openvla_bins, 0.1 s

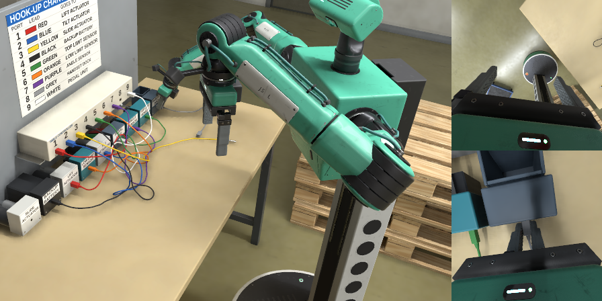R -285 -198 2274, -40 67 63, 37 -51 78, 15. L -23 -35 1061, -8 83 56, -25 -56 79, 110. Base. Camera 1968, 8 -83 -56

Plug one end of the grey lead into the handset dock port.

128 128 128 128 128 128 69 128 128 128 128 128 128 255 128 128 128
